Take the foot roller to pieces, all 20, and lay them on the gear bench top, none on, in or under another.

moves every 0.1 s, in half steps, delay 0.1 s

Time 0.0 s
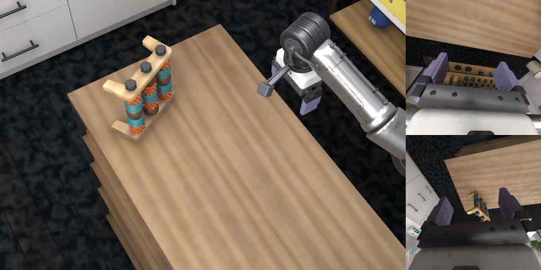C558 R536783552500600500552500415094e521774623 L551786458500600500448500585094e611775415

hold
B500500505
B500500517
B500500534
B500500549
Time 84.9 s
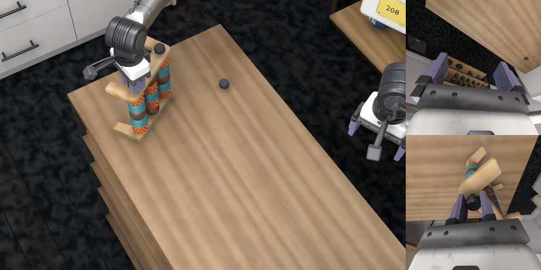C558 R459826494500600500440500580028e501785564 L592786428500600500419500558094e664775411

R519450512500530500500
R538470523500536500500
R563498536500538500500
R580522545500540500500
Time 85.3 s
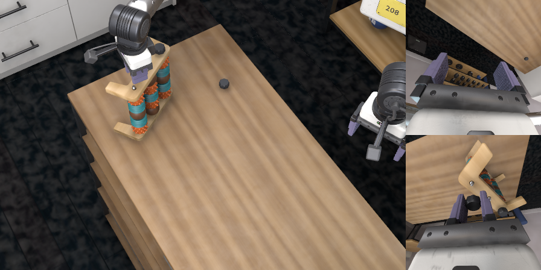C558 R463817496500600500458500591028e500783568 L592786428500600500419500558094e664775411

R588534552500540498500
R590536552500540498500
R588536552500540498500
R586538552500538498500
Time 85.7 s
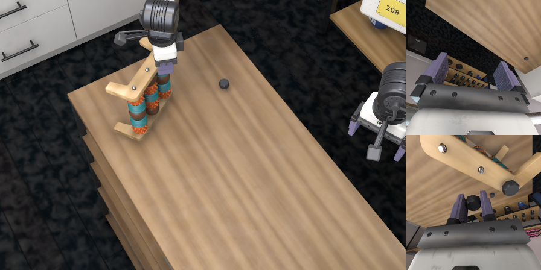C558 R480822506499600500485500599028e502785584 L592786428500600500419500558094e664775411

R581544555500538498500
R575550561500540498500
R565558564500540498500
R554566567500540498500
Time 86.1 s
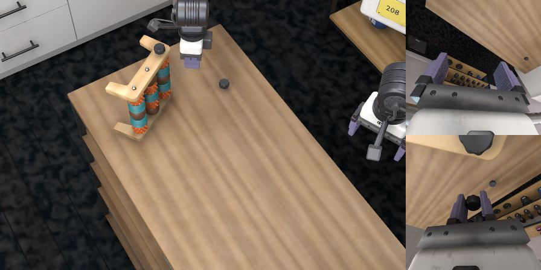C558 R497831517499600500514500599028e505786599 L592786428500600500419500558094e664775411

R540574568500540500500
R528578569500540500500
R520580568500540500500
R514584566500538498500
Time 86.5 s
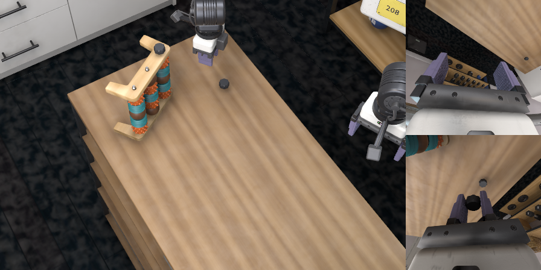C558 R506846532500600500542500591028e510786612 L592786428500600500419500558094e664775411

R511590557500532500500
R508592547500524500500
R505590533500514500500
R502582518
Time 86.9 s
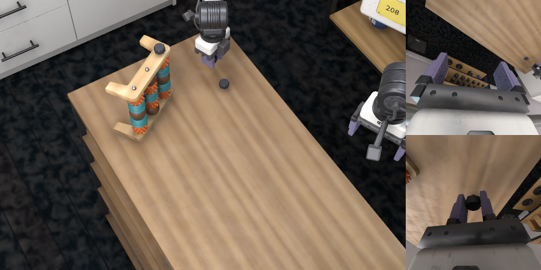C558 R509865544500600500562500578028e514785618 L592786428500600500419500558094e664775411

R501562506
R500538500
R498516500
hold
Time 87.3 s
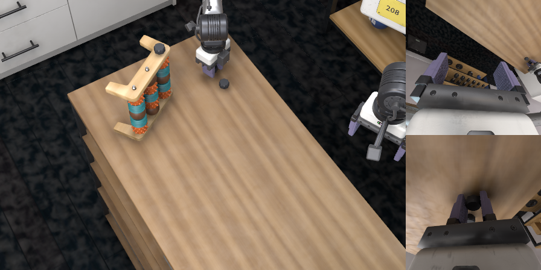C558 R509878546500600500564500577028e512789615 L592786428500600500419500558094e664775411

R500502500
hold
R502502500500500500514
R502502500500500500512
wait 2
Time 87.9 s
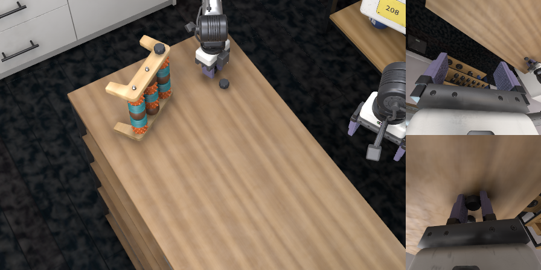C558 R509879546500600500564500577028e512789615 L592786428500600500419500558094e664775411

hold
hold
hold
hold
hold
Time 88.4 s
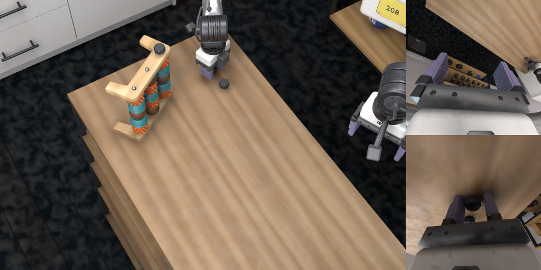C558 R509879546500600500564500577040e512789615 L592786428500600500419500558094e664775411

R498472500500510500500
R496440498500522500500
R490412495500530500500
R483400490500536500500
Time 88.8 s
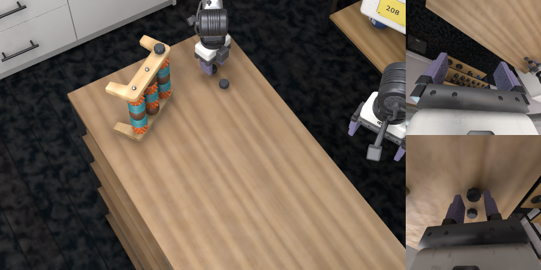C558 R509871546500600500571500570040e513787617 L592786428500600500419500558094e664775411

R470396481500540500500
R460400474500540500500
R454400470500540500500
R454400470500540498500
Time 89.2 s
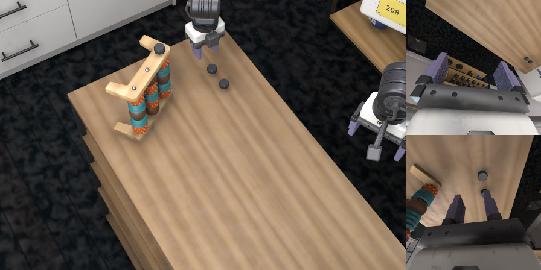C558 R502849542499600500588501548040e515782620 L592786428500600500419500558094e664775411

R454400470500538498500
R452400470500538500500
R451404468502540500500e477500462
R445412463502540500500e474496452 Le502498502
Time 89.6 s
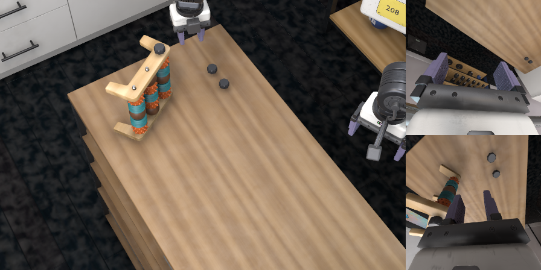C558 R493828536500600500598500521040e512782616 L592786428500600500419500558094e664775411

R432430456500540500500
R424452451500538500500
R435484458500532500500
R453506468500524502500
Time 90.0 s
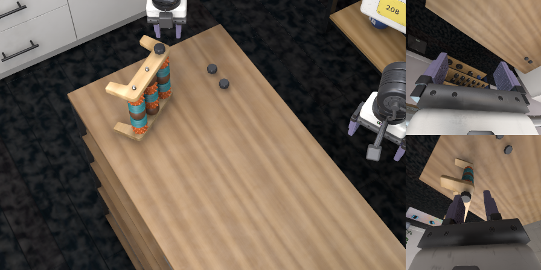C558 R479815527501600500600499493040e507782604 L592786428500600500419500558094e664774411

R475512484500514502500
R489508493500506500500
R496504498500502500500
hold
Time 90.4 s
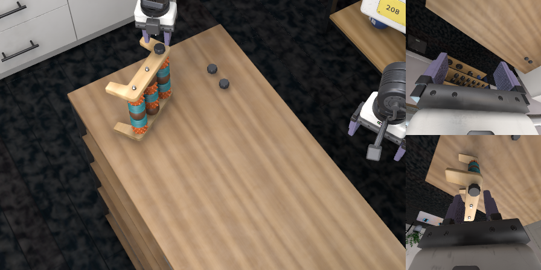C558 R474817523501600500599499484040e505783598 L592786428500600500419500558094e664774411

R500500500
hold
hold
R500514500500510500500
R502530500500522500500
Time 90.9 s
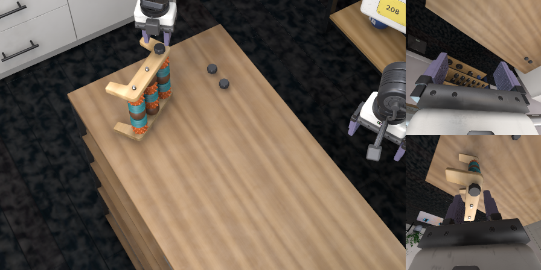C558 R474817523500600500599500483040e505783598 L592786428500600500419500558094e664774411

R504538500500530500500
R504540500500534500500
R502536500500532500500
R500528500500534500500
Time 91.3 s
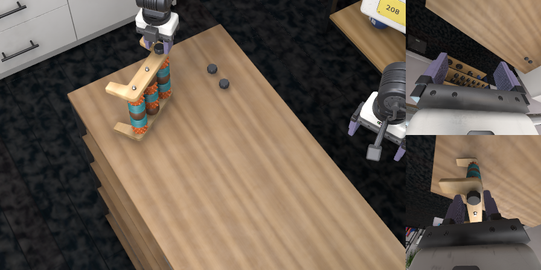C558 R474825523500600500592500462040e505785599 L592786428500600500419500558094e664774411

R500516500500560500500
R500506500500592500500
R500500500500608500500e500496502
R500498500500612500500
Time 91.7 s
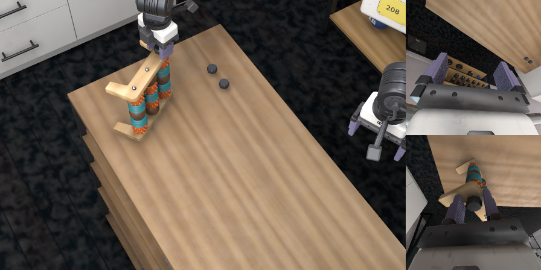C558 R474828523500600500562500422040e505786599 L592786428500600500419500558094e664774411

R500498500500614500500
R500500500500614500500
R500502500500612500500
R500500500500612500500
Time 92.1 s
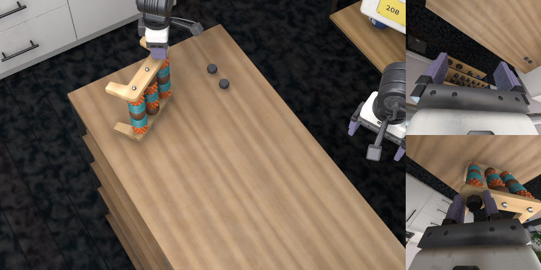C558 R474828523500600500485500401040e505786599 L592786428500600500419500558094e664774411

R500500500500612500500
R500500500500612500500e500494502
R500500500500612500500
R500498500500606500500
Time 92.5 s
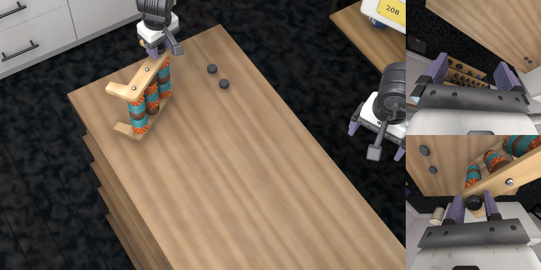C558 R474828523500600500418500443040e505786599 L592786428500600500419500558094e664775411

R500500500500568500500
R500500500500526500500
hold
R500500500500500500477
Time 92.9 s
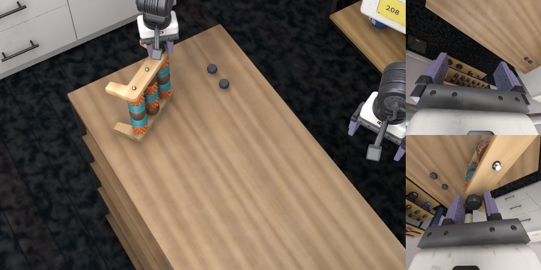C558 R474828523500600500402500480040e505786599 L592786428500600500419500558094e664775411

hold
hold
hold
hold
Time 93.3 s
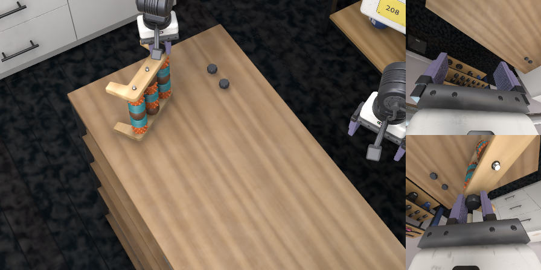C558 R474827523500600500402500480028e505786599 L592786428500600500419500558094e664775411

hold
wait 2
R500500500500454500500
R500500500500410500500
R502500500500388500500
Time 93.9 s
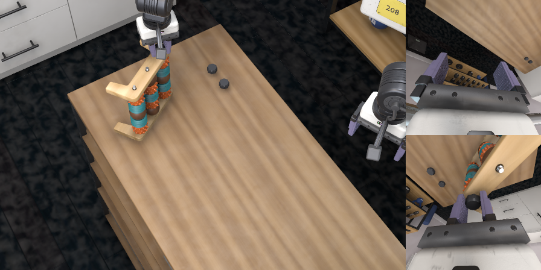C558 R474827523500600500408500460027e505786599 L592786428500600500419500558094e664775411

R502500500500386500500
R502500500500386500500
R502500502500388500500e500494502
R502500502500388500500
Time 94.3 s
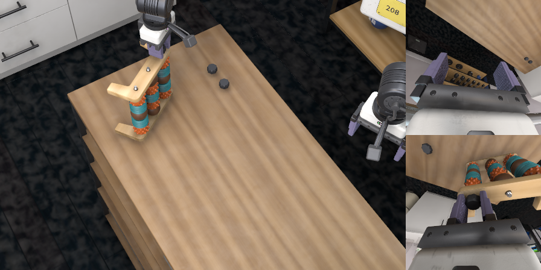C558 R474827523500600500466500406027e505786598 L592786428500600500419500558094e664775411

R502500502500388500500
R502500502500388500500
R502500502500388498500
R500500502500388498500
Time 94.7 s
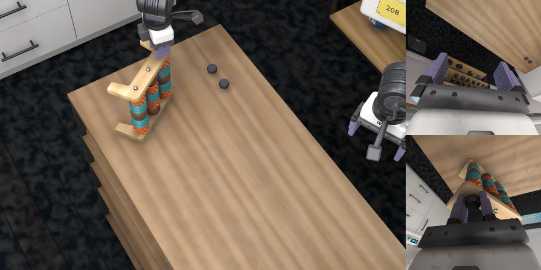C558 R474827523499600500545500411027e505786599 L592786428500600500419500558094e664775411

R502500502500386500500
R500500502500388500500e500494502
R500500504500388500500
R500500504500388500500
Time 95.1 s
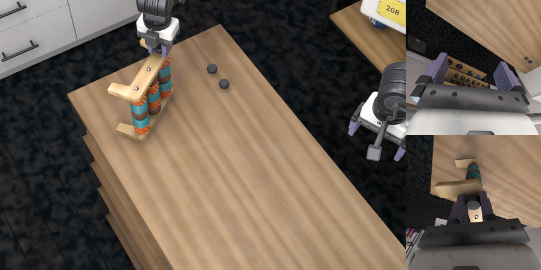C558 R474827523500600500596500472027e505786598 L592786428500600500419500558094e664775411

R500500502500388500500
R498500502500388500500
R498500502500388500500
R498500500500388500500
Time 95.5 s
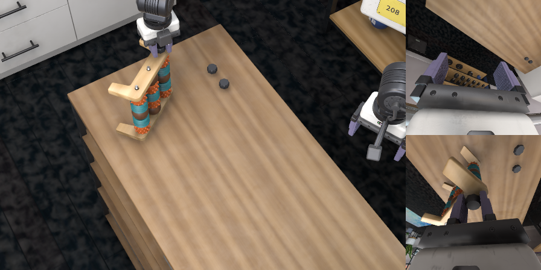C558 R474827523500600500586500550027e505786599 L592786428500600500419500558094e664775411

R498500500500386500500e498494498
R498500498500386500500
R498500498500388500500
R500500498500388500500
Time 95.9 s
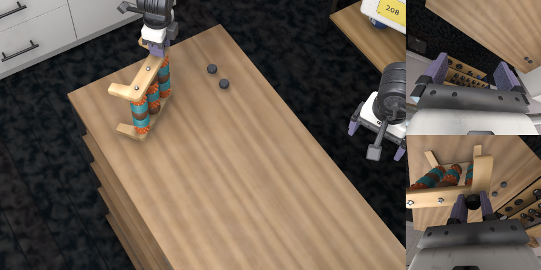C558 R474827524500600500522500598027e505785599 L592786428500600500419500558094e664775411

R500500496500388500500
R500500496500386500500
R500502496500394500500
R500500496500432500500
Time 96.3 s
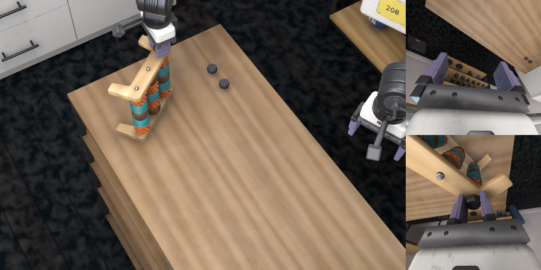C558 R474827524500600500445500583027e505785599 L592786428500600500419500558094e664775411

R500502496500474500500
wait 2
R500502496500500500514
R500502496500500500513
hold
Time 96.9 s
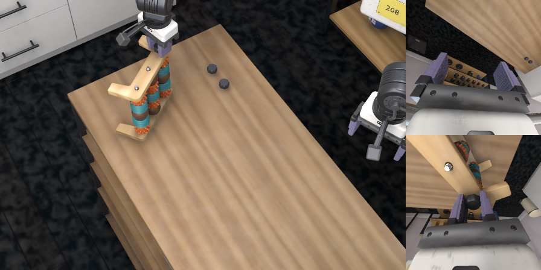C558 R474827524500600500429500570027e505786599 L592786428500600500419500558094e664775411

hold
hold
R500500498
R500500500500508500500
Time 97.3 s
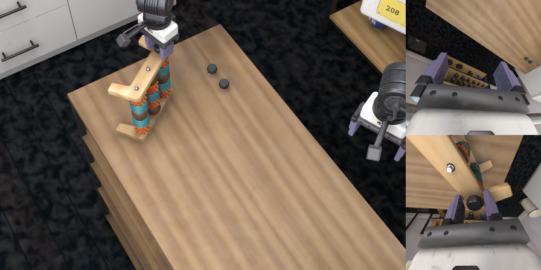C558 R474828523500600500429500570040e505786599 L592786428500600500419500558094e664775411

R498498500500546500500e500492502
R500500500500588500500
R500498500500608500500
R500502500500612500500
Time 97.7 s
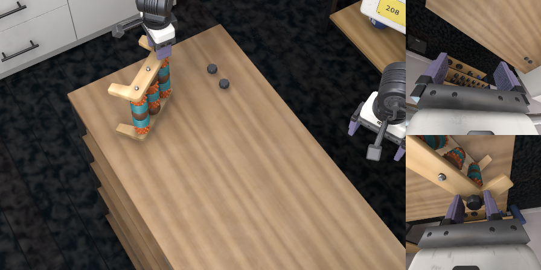C558 R474827523500600500464500593040e505785599 L592786428500600500419500558094e664774411

R500500500500612500500
R500500500500612500500
R500500500500612500500
R500500500500614500500
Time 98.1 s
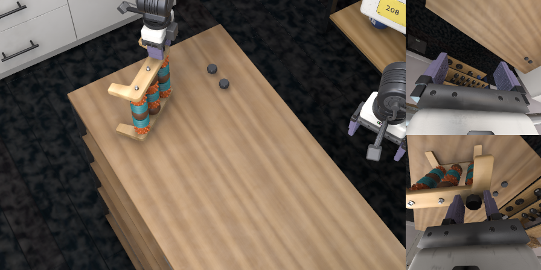C558 R474827523500600500542500591040e505786599 L592786428500600500419500558094e664775411

R500500500500614500500e498494498
R500500500500612500500
R500498500500612500500
R500500500500612500500
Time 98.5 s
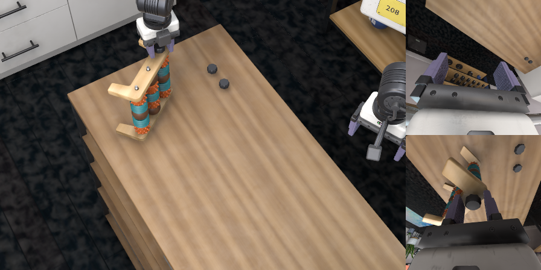C558 R474827523499600500595501531040e505785599 L592786428500600500419500558094e664775411

R500500500500612500500
R500500500500612500500
R500500500500612500500
R500500500500612500500
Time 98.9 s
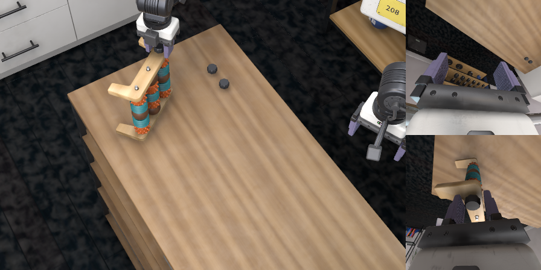C558 R474827523499600500588501452040e505786599 L592786428500600500419500558094e664775411

R500500500500612500500e500494502
R500500500498612500500
R500500500498612500500
R500502500500612500500
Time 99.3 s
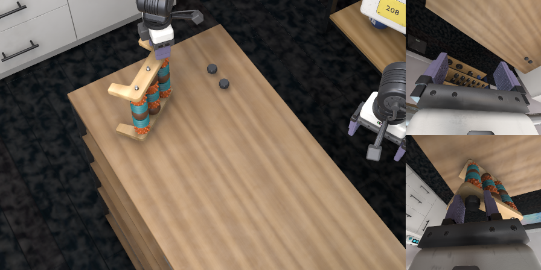C558 R474827523500600500525500403040e505785599 L592786428500600500419500558094e664775411

R500500500500612500500
R500500500500612500500
R500500500500612500500
R500500500500614500500
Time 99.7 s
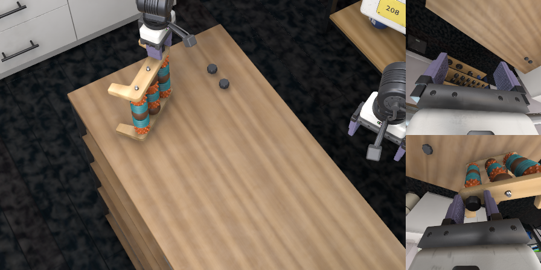C558 R474827523500600500447500415040e505786599 L592786428500600500419500558094e664775411

R500500500500614500500e500494502
R500500500500606500500
R500498500500566500500
R500500500500526500500
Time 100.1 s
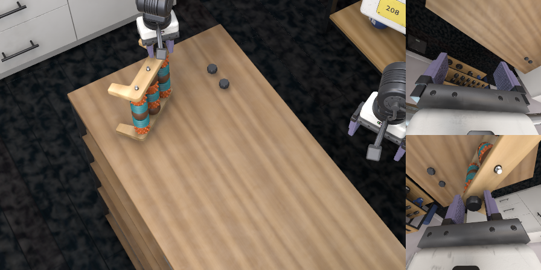C558 R474827523500600500403500476040e505785599 L592786428500600500419500558094e664775411

hold
R500500500500500500476
hold
hold
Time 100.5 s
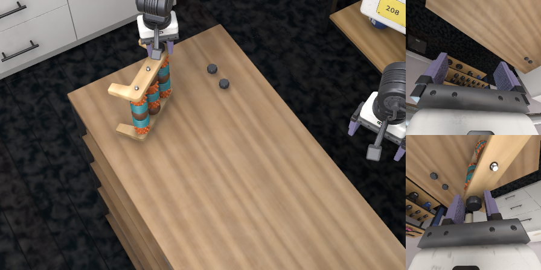C558 R474827523500600500402500481040e505785599 L592786428500600500419500558094e664775411

hold
hold
hold
R500500500500492500500
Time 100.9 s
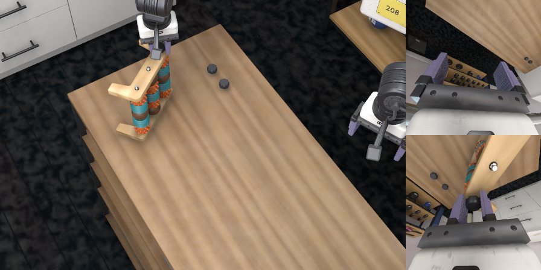C558 R474827523500600500402500481027e505785599 L592786428500600500419500558094e664775411

R500500500500454500500
R500500500500412500500
R502500500500392500500
R500500500500388500500
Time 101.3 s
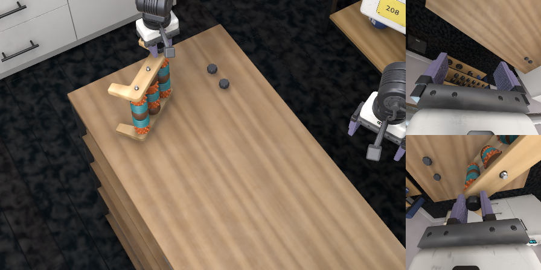C558 R474827523500600500418500442027e505786599 L592786428500600500419500558094e664775411

R500500500500388500500
R500500498498388500500
R500500498498388500500e500494502
R500500498500388500500
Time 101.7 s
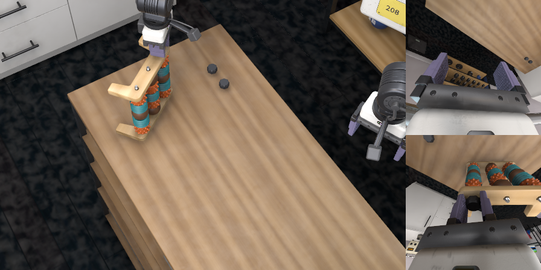C558 R474827524500600500486500401027e505786599 L592786428500600500419500558094e664775411

R500500498500388500500
R500500498500388500500
R500500498498388500500
R500500496500386498500
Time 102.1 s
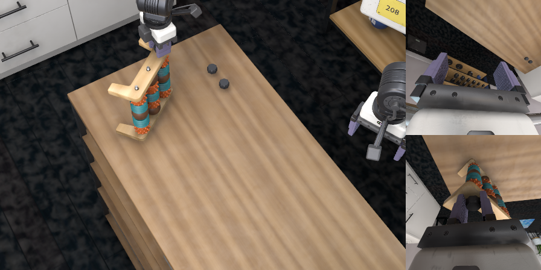C558 R474827524499600500562501422027e505786599 L592786428500600500419500558094e664775411

R500500496500386498500
R500500496500388500500
R498500498500388500500e500492502
R500500498500388498500
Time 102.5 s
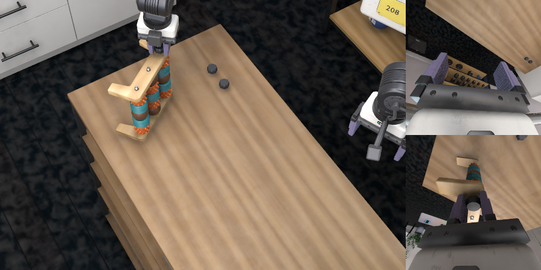C558 R474827523499600500600501492027e505786599 L592786428500600500419500558094e664775411

R500500498500388498500
R500500498500388500500
R500500498500388498500
R500500498500386498500
